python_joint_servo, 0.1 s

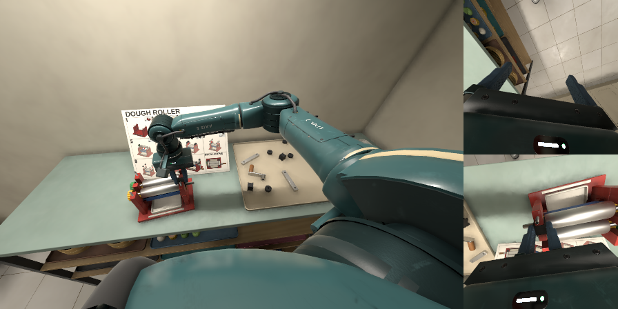R joints 84 22 -94 88 -95 83 -98, 479 -63 126, -1 0 -100, 27 96 0, 22. L joints 97 102 -84 129 -83 101 -123, 274 420 253, 0 0 -100, -50 87 0, 110. Torso joints 450. Base. Head -31 43. Camera 100 -43 563, 62 -38 -69, -52 -86 0
right.servo_j([1.465, 0.388, -1.648, 1.531, -1.653, 1.451, -1.719])
right.gripper.move(0.022)
left.servo_j([1.694, 1.787, -1.464, 2.249, -1.448, 1.759, -2.144])
left.gripper.move(0.110)
torso.move(0.450)
base.move(0.000, 0.000, 0.000)
head.move(-0.542, 0.755)

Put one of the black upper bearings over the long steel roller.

right.servo_j([1.465, 0.388, -1.648, 1.532, -1.653, 1.450, -1.719])
right.gripper.move(0.000)
